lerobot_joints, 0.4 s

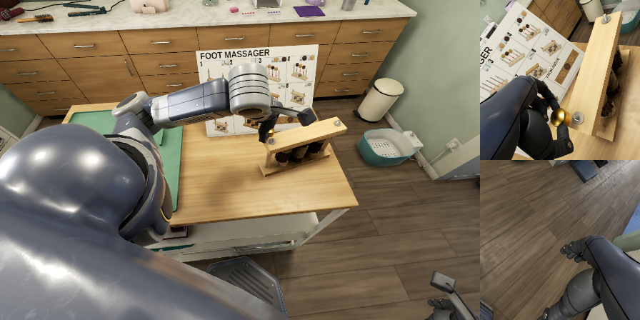R joints 35 -10 0 136 0 -101 0, 276 -329 888, -17 12 -98, 80 -56 -21, 96, tips 15 -12 123, 21 106 124, 4 106 125, -13 107 122, -28 104 102. L joints 49 73 -71 124 48 -103 64, 441 176 1042, 0 0 -100, -99 -12 0, 12, tips 17 -28 106, 17 -65 108, 6 -45 62, -10 -43 56, -22 -42 51. Torso joints 595. Base. Head 33 56. Camera 92 40 1445, 47 31 -83, 55 -83 0
{"right_j1.pos": 35.1, "right_j2.pos": -10.2, "right_j3.pos": 0.1, "right_j4.pos": 135.7, "right_j5.pos": 0.1, "right_j6.pos": -100.5, "right_j7.pos": 0.1, "right_grip.pos": 100, "right_thumb_x.pos": 14.9, "right_thumb_y.pos": -12.0, "right_thumb_z.pos": 123.1, "right_index_x.pos": 21.1, "right_index_y.pos": 105.6, "right_index_z.pos": 124.2, "right_middle_x.pos": 4.0, "right_middle_y.pos": 106.3, "right_middle_z.pos": 125.3, "right_ring_x.pos": -12.5, "right_ring_y.pos": 106.7, "right_ring_z.pos": 121.6, "right_little_x.pos": -28.1, "right_little_y.pos": 104.4, "right_little_z.pos": 102.2, "left_j1.pos": 49.4, "left_j2.pos": 72.5, "left_j3.pos": -70.8, "left_j4.pos": 123.5, "left_j5.pos": 48.0, "left_j6.pos": -102.6, "left_j7.pos": 64.5, "left_grip.pos": 13, "left_thumb_x.pos": 17.3, "left_thumb_y.pos": -27.8, "left_thumb_z.pos": 106.4, "left_index_x.pos": 17.5, "left_index_y.pos": -65.1, "left_index_z.pos": 107.8, "left_middle_x.pos": 6.5, "left_middle_y.pos": -45.2, "left_middle_z.pos": 62.3, "left_ring_x.pos": -10.5, "left_ring_y.pos": -43.2, "left_ring_z.pos": 55.7, "left_little_x.pos": -21.9, "left_little_y.pos": -41.5, "left_little_z.pos": 50.9, "t1.pos": 595.5, "forward.pos": 0.0, "left.pos": 0.0, "turn_left.pos": 0.0, "pan.pos": 33.5, "tilt.pos": 55.6}

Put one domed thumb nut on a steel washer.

{"right_j1.pos": 35.1, "right_j2.pos": -10.2, "right_j3.pos": 0.1, "right_j4.pos": 135.7, "right_j5.pos": 0.1, "right_j6.pos": -100.5, "right_j7.pos": 0.1, "right_grip.pos": 100, "right_thumb_x.pos": 14.9, "right_thumb_y.pos": -12.0, "right_thumb_z.pos": 123.1, "right_index_x.pos": 21.1, "right_index_y.pos": 105.6, "right_index_z.pos": 124.3, "right_middle_x.pos": 3.9, "right_middle_y.pos": 106.3, "right_middle_z.pos": 125.3, "right_ring_x.pos": -12.6, "right_ring_y.pos": 106.7, "right_ring_z.pos": 121.6, "right_little_x.pos": -28.2, "right_little_y.pos": 104.3, "right_little_z.pos": 102.2, "left_j1.pos": 49.7, "left_j2.pos": 72.4, "left_j3.pos": -70.9, "left_j4.pos": 123.4, "left_j5.pos": 47.9, "left_j6.pos": -102.3, "left_j7.pos": 64.2, "left_grip.pos": 0, "left_thumb_x.pos": 17.3, "left_thumb_y.pos": -32.5, "left_thumb_z.pos": 104.1, "left_index_x.pos": 18.7, "left_index_y.pos": -58.0, "left_index_z.pos": 104.8, "left_middle_x.pos": 6.5, "left_middle_y.pos": -45.2, "left_middle_z.pos": 62.2, "left_ring_x.pos": -10.2, "left_ring_y.pos": -42.7, "left_ring_z.pos": 55.6, "left_little_x.pos": -21.5, "left_little_y.pos": -41.5, "left_little_z.pos": 51.0, "t1.pos": 595.5, "forward.pos": 0.1, "left.pos": 0.0, "turn_left.pos": 0.0, "pan.pos": 33.4, "tilt.pos": 55.5}
